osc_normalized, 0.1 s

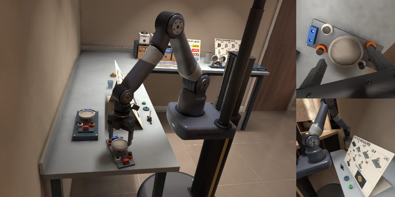R 457 185 79, 0 0 -100, -80 61 0, 88. Base. Camera 554 989 676, -22 -88 -43, -98 19 11

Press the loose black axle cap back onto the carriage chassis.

[0.000, 0.000, 0.000, 0.000, 0.000, 0.000, -0.60, 0.000, 0.000, 0.000]
